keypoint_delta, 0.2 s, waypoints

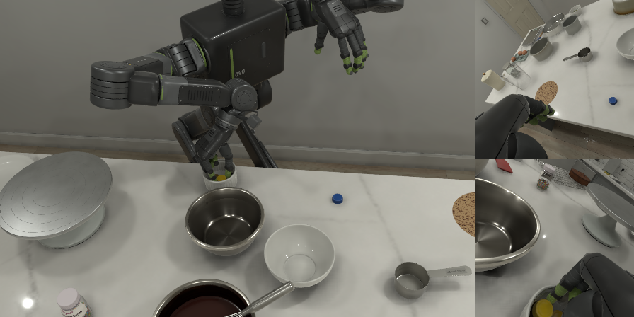R -144 842 845, 3 99 -16, -88 -5 -48, 14, tips 19 20 125, 16 58 127, 5 40 64, -10 38 59, -22 38 54. L 167 602 970, 0 100 0, -56 0 83, 96, tips 15 12 123, 21 -106 124, 4 -106 125, -13 -107 122, -28 -104 102. Camera 884, -7 68 73, 99 11 0

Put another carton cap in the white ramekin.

R500504501487500493512501506t500504500i500498500m500500501r500500500l500500500 L500500500500500500500500500
